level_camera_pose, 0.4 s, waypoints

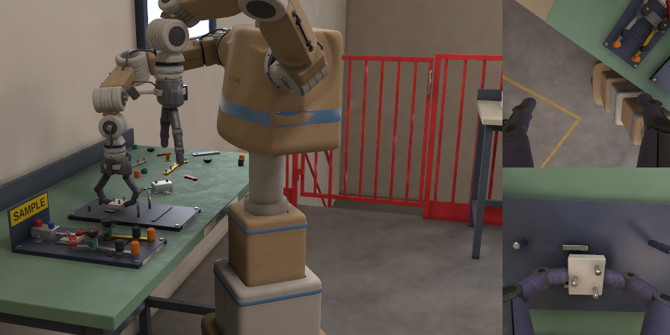R -378 589 1676, 0 100 0, 96 -1 -28, 36, tips 0 -27 130, 0 26 131. L -168 321 1275, 0 100 0, -34 0 94, 126, tips 0 75 146, 0 -74 147. Base. Camera 1472, 0 27 96, 100 0 0
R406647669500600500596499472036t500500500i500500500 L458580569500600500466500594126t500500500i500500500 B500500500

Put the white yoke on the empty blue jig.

R406648669500600500596500472022t500502499i500497498 L458580569500600500467500594126 B500500501
